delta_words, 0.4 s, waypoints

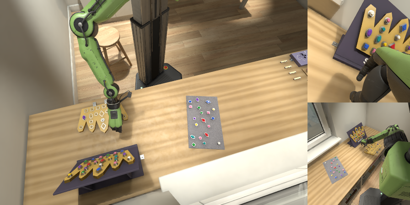R -179 816 227, 0 99 -13, 5 -13 -99, 14, tips 15 26 124, 15 67 125, 6 44 70, -10 40 65. Base. Camera 882, 0 91 42, 100 0 0

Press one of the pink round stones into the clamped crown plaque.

R right 97 down 4 near 14 tipnear 4 ccw 2 tipright 3 open 1t500500500i500499500m500501503r500500501 B500500500
